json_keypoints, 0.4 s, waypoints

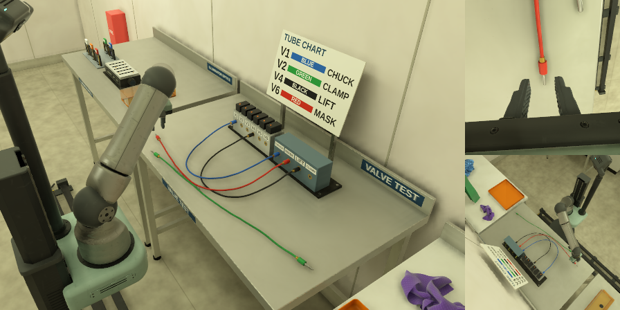R 428 469 71, 2 25 -97, -99 12 1, 32. Base. Camera -93 -887 907, 45 69 -57, 83 -55 0
{"arm": {"points": [425.1, 438.1, 187.4, 453.6, 465.3, 71.1, 402.5, 471.7, 71.5]}, "base": [0.0, 0.0, 0.000]}

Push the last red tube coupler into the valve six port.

{"arm": {"points": [425.0, 442.8, 132.0, 454.5, 470.2, 16.1, 403.4, 477.0, 16.2]}}
